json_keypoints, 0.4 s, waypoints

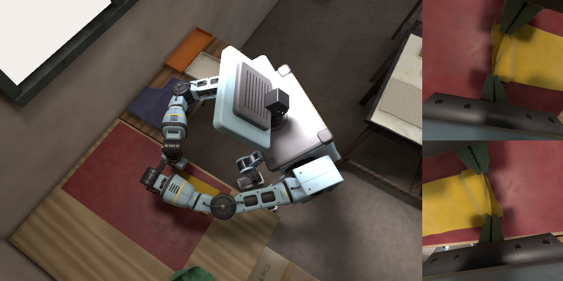R 515 -84 47, 7 10 -99, 64 -77 -3, 2. L 596 -20 45, -12 -5 -99, -64 77 4, 2. Base. Camera 529 425 1364, -16 -41 -90, -93 36 0
{"right": {"points": [506.3, -95.8, 166.5, 508.4, -75.5, 47.7, 522.2, -92.1, 47.1]}, "left": {"points": [609.8, -13.7, 163.8, 588.6, -11.5, 45.2, 602.5, -28.1, 44.4]}, "base": [0.0, 0.0, 0.000]}

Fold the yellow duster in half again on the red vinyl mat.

{"right": {"points": [514.0, -105.6, 163.2, 510.3, -78.4, 44.8, 535.3, -108.1, 43.5]}, "left": {"points": [620.2, -26.7, 156.4, 599.6, -25.0, 37.7, 612.5, -40.3, 37.0]}, "base": [0.1, -0.1, 0.000]}
